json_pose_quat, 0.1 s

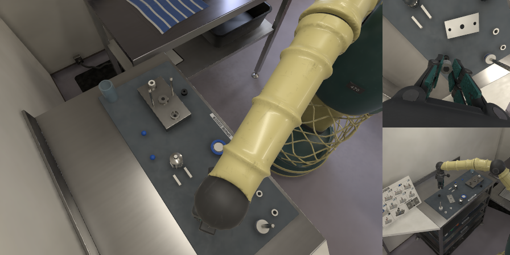R 926 -153 150, 0 1 -100, -34 94 0, 22. Camera 995 -165 755, -34 -26 -90, -64 76 2
{"arm": {"position": [0.926, -0.153, 0.150], "rotation": [0.003, -0.173, 0.985, 0.002], "gripper": 0.022}}

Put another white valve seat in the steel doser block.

{"arm": {"position": [0.900, -0.192, 0.151], "rotation": [0.000, -0.173, 0.985, 0.001], "gripper": 0.000}}
